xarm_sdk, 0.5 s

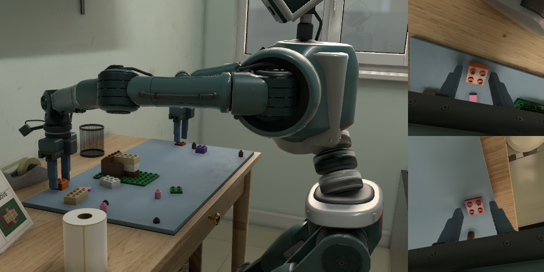R 499 -393 40, 1 0 -100, -7 -100 0, 48. L 606 174 33, 0 0 -100, 9 -100 0, 48. Base. Camera -133 1160 449, 32 -92 -23, -94 -34 4
right.set_servo_cartesian([498.9, -393.1, 40.4, -180.0, -0.6, -4.1])
right.set_gripper_position(368)
left.set_servo_cartesian([606.1, 173.7, 33.4, -179.9, 0.1, 4.9])
left.set_gripper_position(368)
base.move(0.0, 0.0, 0.0)

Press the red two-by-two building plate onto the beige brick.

right.set_servo_cartesian([499.9, -391.5, 32.7, -180.2, 0.1, -3.6])
left.set_servo_cartesian([605.6, 173.3, 33.3, -179.8, -0.1, 4.9])
base.move(-0.1, 0.0, 0.0)
